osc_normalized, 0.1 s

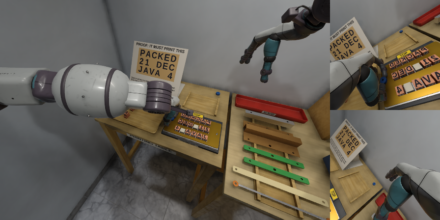R 685 -369 254, 0 0 -100, 100 0 0, 119, tips 21 -14 152, 30 130 154, 6 130 154. L 630 -52 29, 0 0 -100, -95 30 0, 5, tips 15 -38 133, 35 -73 136, 8 -55 90. Base. Head -3 46. Camera 242 -4 494, 70 -3 -72, -5 -100 0

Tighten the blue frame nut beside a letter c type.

[0.000, 0.000, 0.000, 0.000, 0.000, 0.000, -1.00, 0.000, 0.000, 0.000, 0.000, 0.000, 0.000, 0.000, 0.000, 0.000, 0.000, 0.000, 0.000, 0.000, 0.000, 0.000, 1.00, 0.000, 0.000, 0.000, 0.006, 0.008, -0.001, 0.000, 0.000, 0.000, 0.000, 0.000, 0.000, 0.000, 0.000]
